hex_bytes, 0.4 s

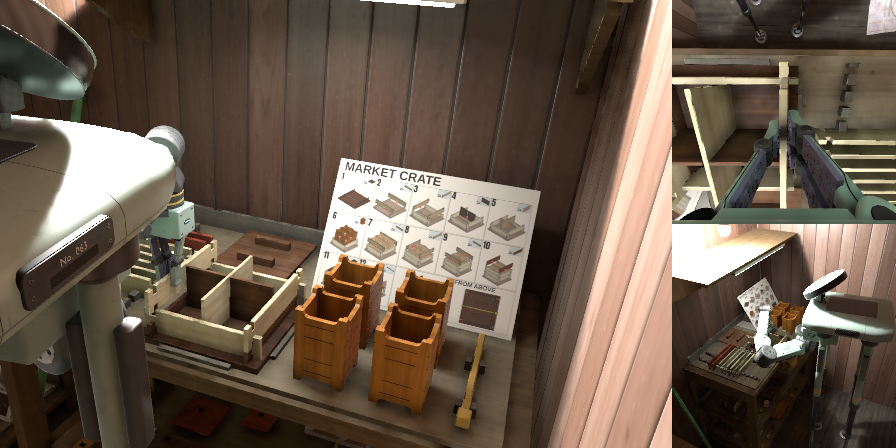R -278 548 943, 0 100 0, -94 0 34, 8. Base. Camera 663, 2 41 91, 100 -6 0

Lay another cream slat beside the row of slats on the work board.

8008017BC800800800FFF800800800
